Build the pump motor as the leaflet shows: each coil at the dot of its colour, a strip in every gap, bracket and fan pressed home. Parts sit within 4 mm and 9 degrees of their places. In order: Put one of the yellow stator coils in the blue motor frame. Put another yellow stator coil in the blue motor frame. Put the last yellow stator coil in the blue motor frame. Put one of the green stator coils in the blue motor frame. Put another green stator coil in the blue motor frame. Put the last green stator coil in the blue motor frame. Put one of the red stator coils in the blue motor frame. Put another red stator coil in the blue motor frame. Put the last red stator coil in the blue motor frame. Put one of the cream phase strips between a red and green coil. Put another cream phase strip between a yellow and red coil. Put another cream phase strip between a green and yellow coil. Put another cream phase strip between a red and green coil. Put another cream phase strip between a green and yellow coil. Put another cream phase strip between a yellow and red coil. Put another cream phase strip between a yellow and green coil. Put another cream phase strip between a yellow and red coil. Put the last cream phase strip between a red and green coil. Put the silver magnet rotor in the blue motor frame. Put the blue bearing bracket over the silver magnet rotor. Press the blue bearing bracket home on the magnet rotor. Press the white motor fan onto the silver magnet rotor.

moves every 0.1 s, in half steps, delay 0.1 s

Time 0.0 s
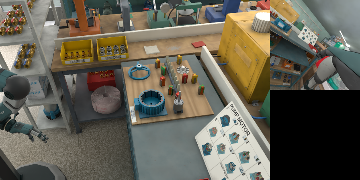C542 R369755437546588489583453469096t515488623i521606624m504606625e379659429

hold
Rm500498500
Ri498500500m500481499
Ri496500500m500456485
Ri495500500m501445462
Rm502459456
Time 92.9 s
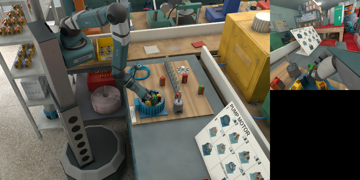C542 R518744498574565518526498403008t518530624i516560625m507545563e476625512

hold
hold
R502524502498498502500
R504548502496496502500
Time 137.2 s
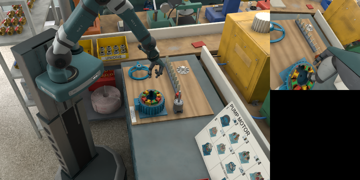C542 R519726521470594484586534537018t515524624i515569625m507543574e462596500

R496498500 B444503440
B439504435
B439504435
B442503439
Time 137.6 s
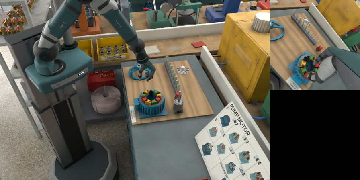C542 R505726515467594489592534520018t515524624i515569625m507543574e446596504

B448503447
B458502455
B471501469
B485501485
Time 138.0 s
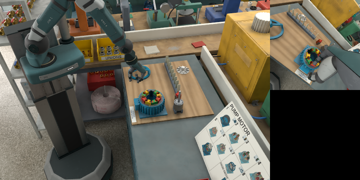C542 R493726513466594494594534507018t515524624i515569625m507543574e431596511

R504500500 B498500494
R502500500 B512500494
B524500487
R502502494 B535500480
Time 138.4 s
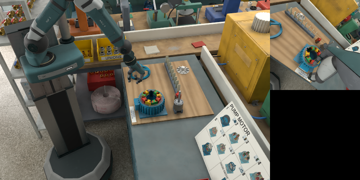C542 R492725510466594495594534504018t515524624i515569625m507543574e430596511

B544499473
B553499468
B559498466
R500500496 B564498464
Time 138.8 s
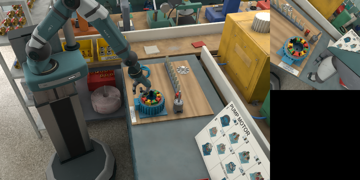C542 R500726481466594498594534496018t515524624i515569625m507543574e437596490

B566498463
B566498464
B563498464
B559498467
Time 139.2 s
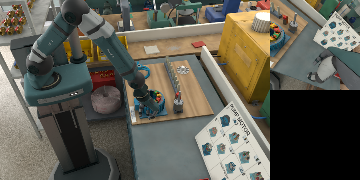C542 R507726441466594502593534486018t515524624i515569625m507543574e445596458

B554498470
B545499476
B536499482
R500498506 B524500487
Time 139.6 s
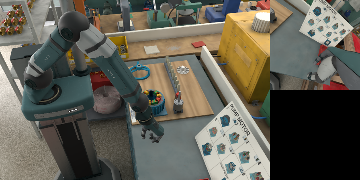C542 R509726410466594505591534478018t515524624i515569625m507543574e449596430

B512500493
B504500502
B503500513
R498500500 B507500526
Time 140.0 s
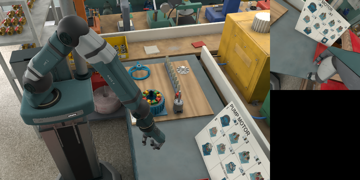C542 R509726405466594505591534477018t515524624i515569625m507543574e450596422

R500502498 B511500538
B514500549
R500500502 B516501558
B518501566
